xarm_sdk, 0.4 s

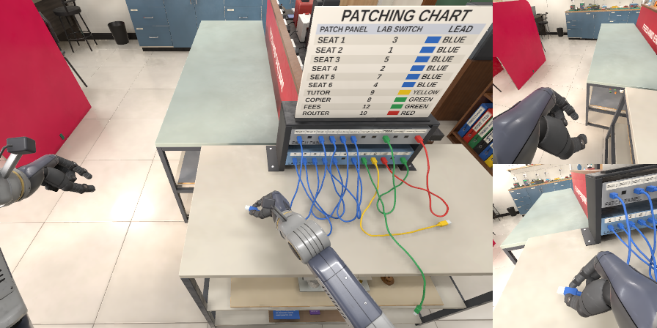R 489 -26 896, 27 64 -72, 92 -39 0, 3, tips 15 34 125, 16 57 127, 7 45 63, -10 43 56, -22 41 51. L 457 370 1063, 28 -45 -85, -85 -53 0, 15, tips 15 -26 124, 15 -68 126, 6 -43 74, -10 -40 66, -21 -39 60. Base. Head 0 47. Camera 112 1 1493, 68 0 -73, 0 -100 0
right.set_servo_cartesian([488.7, -25.9, 896.3, -179.7, -44.3, 66.7])
right.set_gripper_position(22)
right.move_thumb(15.5, 33.6, 124.7)
right.move_index(15.7, 57.0, 126.7)
right.move_middle(6.8, 45.2, 62.9)
right.move_ring(-10.2, 43.1, 55.6)
right.move_little(-21.8, 41.4, 50.7)
left.set_servo_cartesian([456.7, 370.1, 1062.6, 179.9, -32.1, -57.7])
left.set_gripper_position(135)
left.move_thumb(15.3, -25.6, 124.1)
left.move_index(15.3, -68.4, 125.6)
left.move_middle(6.4, -43.2, 74.5)
left.move_ring(-9.7, -40.0, 66.1)
left.move_little(-21.2, -39.3, 59.9)
base.move(0.0, 0.0, 0.0)
head.move(0.0, 47.0)

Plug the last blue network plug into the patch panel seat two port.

right.set_servo_cartesian([508.9, -52.6, 936.9, -179.2, -42.8, 53.6])
right.set_gripper_position(0)
right.move_thumb(18.6, 55.9, 116.6)
right.move_index(20.6, 32.9, 116.6)
right.move_middle(6.7, 45.2, 62.8)
right.move_ring(-10.3, 43.7, 55.2)
right.move_little(-21.4, 41.4, 50.7)
left.set_servo_cartesian([456.7, 370.7, 1062.4, 179.9, -32.1, -57.7])
left.set_gripper_position(137)
left.move_thumb(15.4, -25.5, 124.1)
left.move_index(15.1, -67.7, 125.6)
left.move_middle(6.3, -43.3, 74.6)
left.move_ring(-10.4, -40.0, 66.1)
left.move_little(-21.0, -39.3, 60.1)
head.move(-0.2, 46.9)
